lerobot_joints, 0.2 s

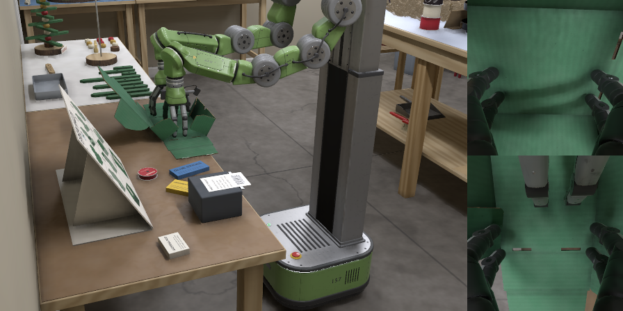R joints -5 10 66 26 57 -124 52, 584 -98 873, 1 24 -97, 100 -3 0, 111, tips 19 -63 147, 18 64 147, -18 64 147, -18 -64 147. L joints -18 29 27 51 48 -132 -26, 604 24 856, 4 0 -100, 4 100 0, 114, tips 18 65 146, 18 -66 146, -18 -64 147, -18 64 146. Torso joints 678. Base. Camera 1093 1733 1574, -35 -84 -42, -92 38 1
{"right_j1.pos": -4.6, "right_j2.pos": 9.6, "right_j3.pos": 65.6, "right_j4.pos": 26.3, "right_j5.pos": 57.2, "right_j6.pos": -124.2, "right_j7.pos": 52.5, "right_grip.pos": 88, "right_thumb_x.pos": 18.9, "right_thumb_y.pos": -62.8, "right_thumb_z.pos": 146.8, "right_index_x.pos": 18.4, "right_index_y.pos": 64.3, "right_index_z.pos": 146.7, "right_middle_x.pos": -18.4, "right_middle_y.pos": 64.5, "right_middle_z.pos": 146.6, "right_ring_x.pos": -18.4, "right_ring_y.pos": -64.3, "right_ring_z.pos": 146.8, "left_j1.pos": -18.4, "left_j2.pos": 29.4, "left_j3.pos": 26.5, "left_j4.pos": 50.7, "left_j5.pos": 47.8, "left_j6.pos": -131.9, "left_j7.pos": -25.9, "left_grip.pos": 91, "left_thumb_x.pos": 18.4, "left_thumb_y.pos": 64.5, "left_thumb_z.pos": 146.3, "left_index_x.pos": 18.4, "left_index_y.pos": -65.7, "left_index_z.pos": 146.2, "left_middle_x.pos": -18.4, "left_middle_y.pos": -64.1, "left_middle_z.pos": 147.1, "left_ring_x.pos": -18.4, "left_ring_y.pos": 64.4, "left_ring_z.pos": 146.4, "t1.pos": 678.0, "forward.pos": 0.0, "left.pos": 0.0, "turn_left.pos": 0.0}

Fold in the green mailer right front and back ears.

{"right_j1.pos": -0.5, "right_j2.pos": 10.9, "right_j3.pos": 65.2, "right_j4.pos": 24.9, "right_j5.pos": 61.9, "right_j6.pos": -124.6, "right_j7.pos": 49.5, "right_grip.pos": 90, "right_thumb_x.pos": 18.9, "right_thumb_y.pos": -64.1, "right_thumb_z.pos": 146.7, "right_index_x.pos": 18.4, "right_index_y.pos": 64.6, "right_index_z.pos": 146.6, "right_middle_x.pos": -18.4, "right_middle_y.pos": 63.9, "right_middle_z.pos": 147.1, "right_ring_x.pos": -18.4, "right_ring_y.pos": -64.5, "right_ring_z.pos": 147.0, "left_j1.pos": -17.9, "left_j2.pos": 28.2, "left_j3.pos": 24.6, "left_j4.pos": 52.2, "left_j5.pos": 46.4, "left_j6.pos": -127.8, "left_j7.pos": -28.9, "left_grip.pos": 79, "left_thumb_x.pos": 16.4, "left_thumb_y.pos": 53.5, "left_thumb_z.pos": 148.8, "left_index_x.pos": 18.4, "left_index_y.pos": -59.0, "left_index_z.pos": 148.2, "left_middle_x.pos": -18.4, "left_middle_y.pos": -63.9, "left_middle_z.pos": 147.0, "left_ring_x.pos": -18.4, "left_ring_y.pos": 63.9, "left_ring_z.pos": 146.9, "t1.pos": 676.8, "forward.pos": 0.1, "left.pos": 0.0, "turn_left.pos": 0.0}
